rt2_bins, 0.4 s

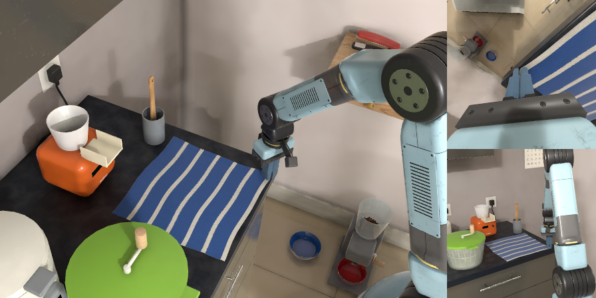R 311 -485 13, 1 0 -100, 98 21 1, 5. Camera 790 291 1024, -28 -64 -72, -93 35 6

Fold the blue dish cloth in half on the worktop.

0 132 129 128 127 129 128 240
